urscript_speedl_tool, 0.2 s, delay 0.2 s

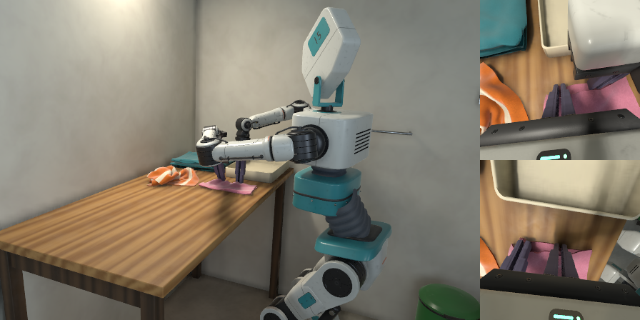R 15 471 1575, -4 99 -12, 93 0 -37, 8. L -67 468 1604, 17 88 44, 93 0 -37, 6. Base. Camera 1290, 1 23 97, 100 -4 0

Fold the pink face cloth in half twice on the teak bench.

speedl(in_tool([-0.027, 0.000, -0.105, 0.02, 0.02, 0.00]), a=5) # right
rq_move(249) # right
speedl(in_tool([0.039, 0.000, -0.100, 0.01, 0.03, 0.00]), a=5) # left
rq_move(253) # left
set_base([0.000, 0.000, 0.00])
